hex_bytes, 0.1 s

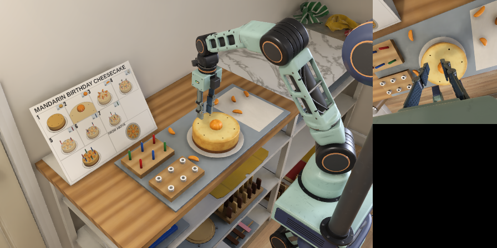R 79 872 1104, 0 100 0, 72 0 70, 38. Base. Camera 1016, 1 65 76, 100 -1 0

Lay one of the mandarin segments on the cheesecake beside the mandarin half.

8CE76C8097FD7FD862BA2800800800
